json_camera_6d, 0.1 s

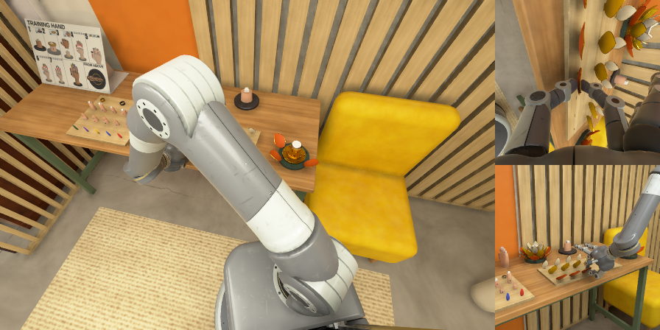R -244 -60 909, 21 -23 95, 19 -94 -27, 0, tips 0 -11 176, 30 125 157, 0 11 179, -30 124 157. Base. Head -10 56. Camera 771, 0 -56 -83
{"arm": {"position": [-0.244, -0.060, 0.909], "rotation": [-0.960, -0.234, 0.151, 0.187, -0.944, -0.272], "gripper": 0.000, "thumb": [0.000, -0.011, 0.176], "index": [0.030, 0.125, 0.157], "middle": [0.000, 0.011, 0.179], "ring": [-0.030, 0.124, 0.157]}, "base": [0.000, 0.000, 0.000], "head": [-0.175, 0.976]}

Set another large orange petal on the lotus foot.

{"arm": {"position": [-0.243, -0.066, 0.900], "rotation": [-0.960, -0.234, 0.151, 0.187, -0.944, -0.272], "gripper": 0.000, "thumb": [0.000, -0.003, 0.172], "index": [0.030, 0.118, 0.163], "middle": [0.000, -0.003, 0.172], "ring": [-0.030, 0.117, 0.163]}, "base": [0.000, 0.000, 0.000], "head": [-0.177, 0.976]}
